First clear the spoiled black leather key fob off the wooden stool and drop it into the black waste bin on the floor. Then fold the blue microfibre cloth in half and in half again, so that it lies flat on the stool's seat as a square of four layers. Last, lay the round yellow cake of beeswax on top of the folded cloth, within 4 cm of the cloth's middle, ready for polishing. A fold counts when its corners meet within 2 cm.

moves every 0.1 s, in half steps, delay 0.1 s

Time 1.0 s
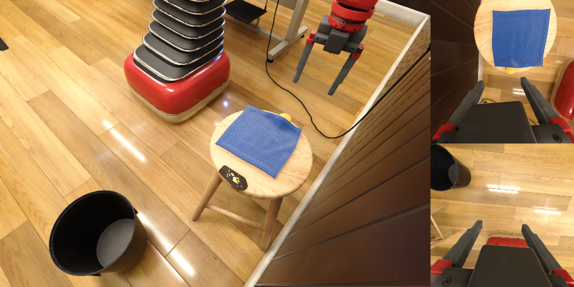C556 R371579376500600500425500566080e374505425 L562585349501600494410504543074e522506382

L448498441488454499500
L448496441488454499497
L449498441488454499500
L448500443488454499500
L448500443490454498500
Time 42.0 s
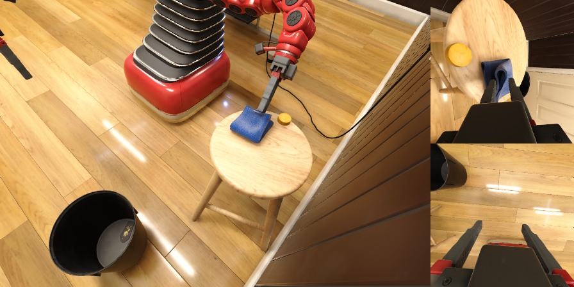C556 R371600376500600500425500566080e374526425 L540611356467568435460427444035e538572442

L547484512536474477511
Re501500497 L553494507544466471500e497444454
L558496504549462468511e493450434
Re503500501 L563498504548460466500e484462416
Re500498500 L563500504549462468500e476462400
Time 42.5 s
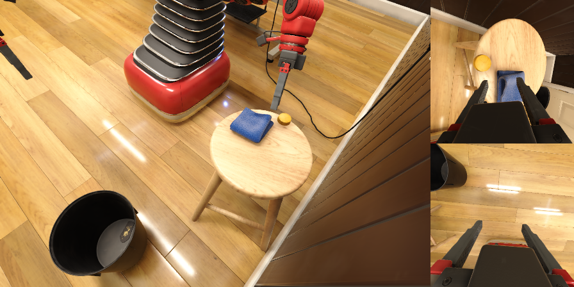C556 R371600376500600500425500566080e375526425 L551609357495589454465456418057e537562433

L555504501550468479500
L542512503552476496500
L527518504549484508500
L513522504543488514500
L505520504534492514500
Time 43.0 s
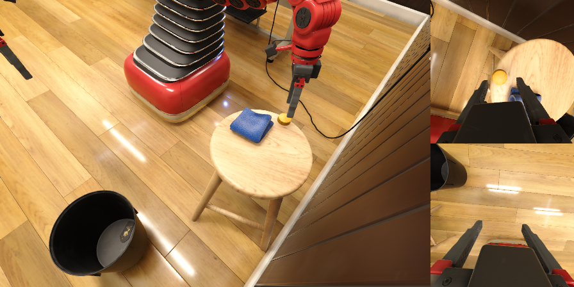C556 R371600376500600500425500566080e375526425 L561612357504599487479488403057e531553406

L497516504525496510500
L495508503516500505500
L496504505510502502500
Le490492480
hold
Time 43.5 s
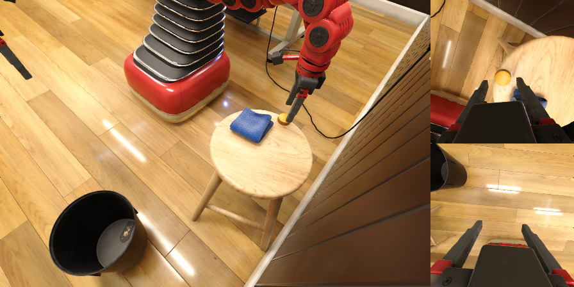C556 R370600376500600500425500566080e374526425 L561615358500600500481500402057e527548394

L498498501
hold
hold
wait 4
L496508502500496500500
L496518502500494500500e489502492
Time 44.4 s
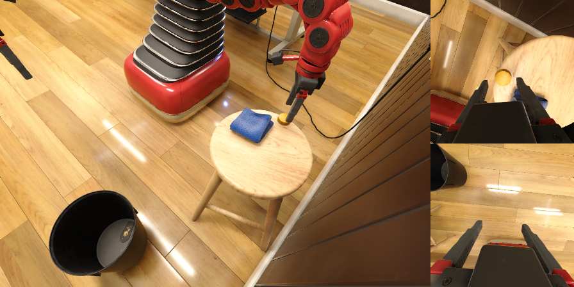C556 R371600376500600500425500566080e374526425 L560615358500600500481500402057e527548393

L495530503500490500500e481498485
L496532500500488500500e478492480
L497528499499490498500e478490480
L497520499499492498500e481490485
L498512501
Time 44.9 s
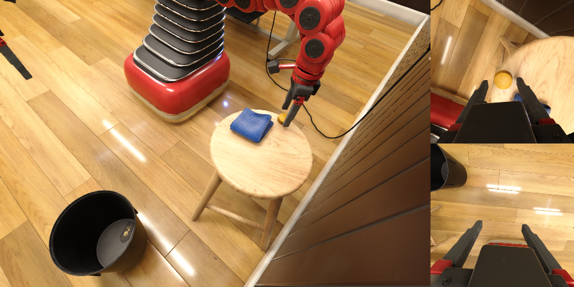C556 R371600376500600500425500566080e374526425 L560621358500600500488500401057e523546390

L499504503
hold
L499498503500498500497
hold
hold
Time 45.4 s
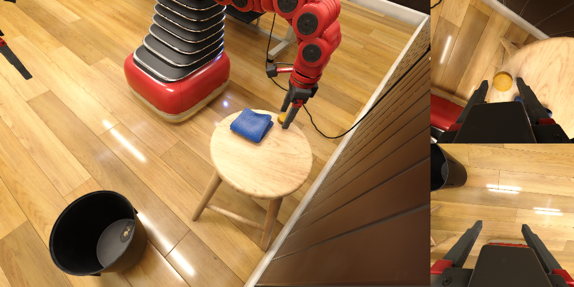C556 R370600376500600500425500566080e374526425 L559623358500600500489500401055e522546389

L500498500498500501497
hold
L501496502500500500497
L499496503500500500500
L499496503500500500497
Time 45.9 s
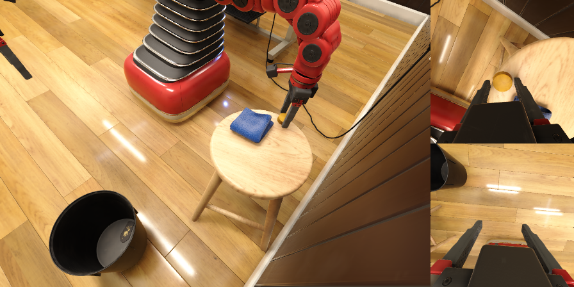C556 R371600376500600500425500566080e374526425 L559623358500600500490500401048e522546389

hold
L500498500500500500497
hold
L501498502500500500497
hold
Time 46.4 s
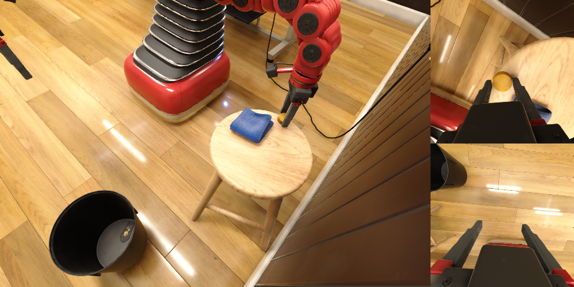C556 R371600376500600500425500566080e374526425 L559623358500600500490500401040e522546389

L499496503500500500497
hold
hold
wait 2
L498482501
L496464500
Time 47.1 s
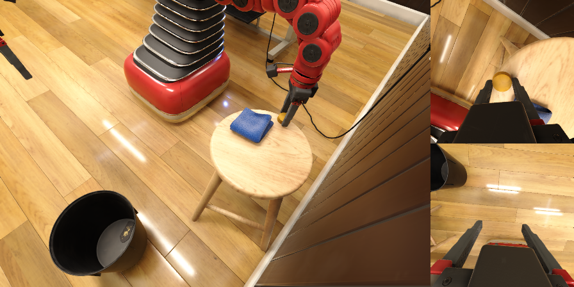C556 R371600376500600500425500566080e374526425 L559622358500600500490500401040e522546389

L489440497
L479428495
L454436485
L434452477
L417474470500500500500e449506501
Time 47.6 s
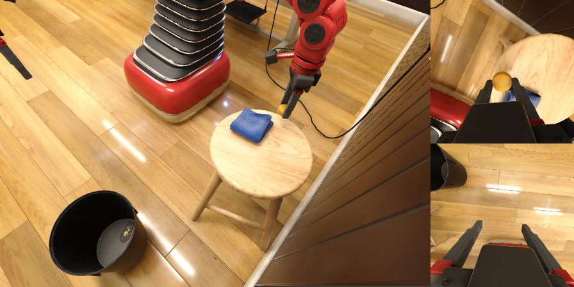C556 R370600376500600500425500566080e374526425 L553610355500600500490500401040e517540389

L410488470e466530513
L420502476e481540519
L431514479e490540516
L451528487e499540512
L470538493e510544511
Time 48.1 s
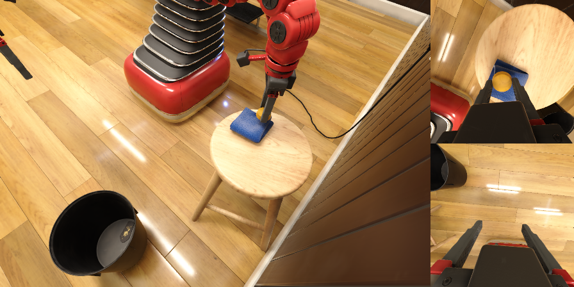C556 R371600376500600500425500566080e374526425 L537611350501600500490500401040e512546392

L483538497e513540507
L491532500e510532506
L494522501
hold
L500500500
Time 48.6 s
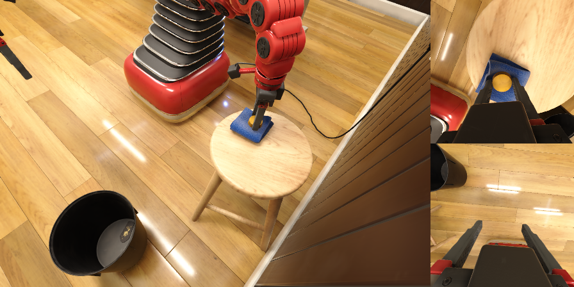C556 R370600376500600500425500566080e374526425 L535618349500600500490500401040e513552393

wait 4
L501496502
hold
hold
L501498502500500500513
hold
hold
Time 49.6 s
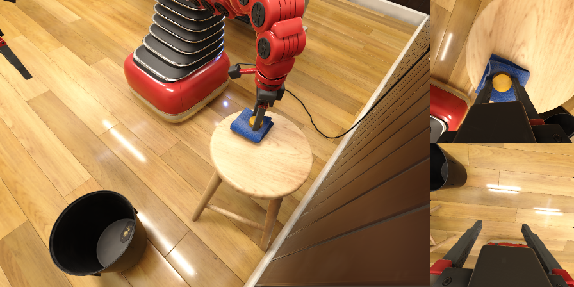C556 R371600376500600500425500566080e374526425 L535618349500600500490500401047e513552393

hold
hold
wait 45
L500486500497500499500
L500466500491500496500e522500525
L501444502485500492500e539498545
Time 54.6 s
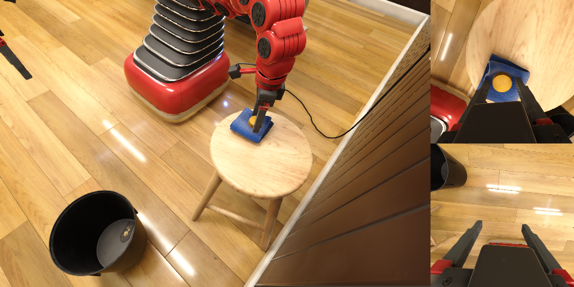C556 R371601376500600500425500566080e374526425 L535616349501600499490499401053e514552394

L500428504481500489500
L497422508478500487500
Re501500497 L495420512472502485500e545484576
Re501500497 L493424513469502484500e545492576
L494434514470502486500
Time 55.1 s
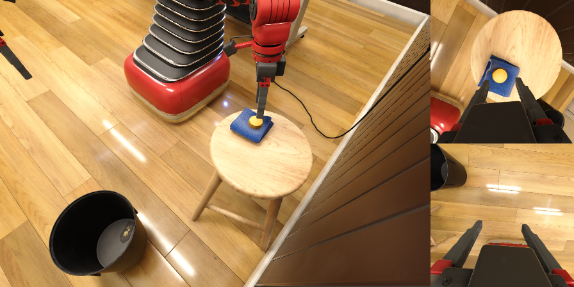C556 R371600376500600500425500566080e374526425 L535600350512597481488482402053e524549409

L493448513477500489500
L497458511482500491500
L497472508488500495500
hold
hold
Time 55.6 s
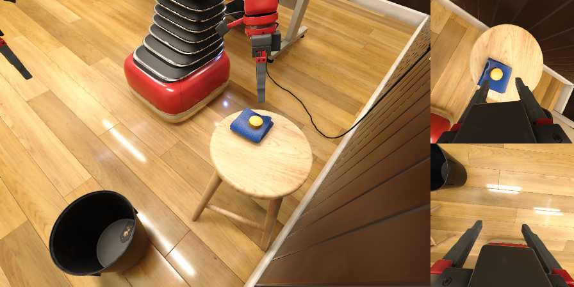C556 R371600376500600500425500566080e374526425 L534593352518593469486471405053e528547418

L501496502
hold
hold
hold
hold
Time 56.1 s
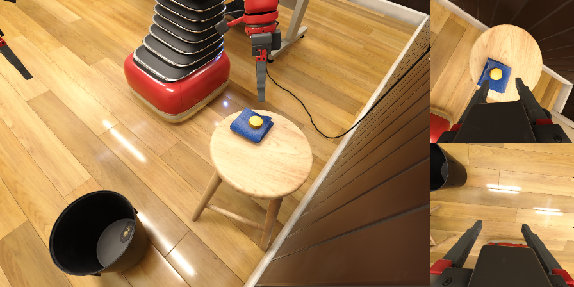C556 R371600376500600500425500566080e374526425 L534593352518593469486471405053e528547418

hold
hold
hold
hold
hold
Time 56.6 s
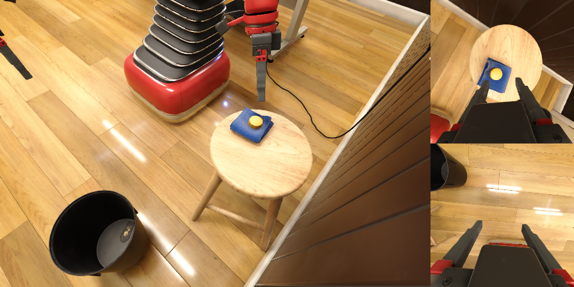C556 R371600376500600500425500566080e374526425 L534593352518593469486471405053e528547418

done
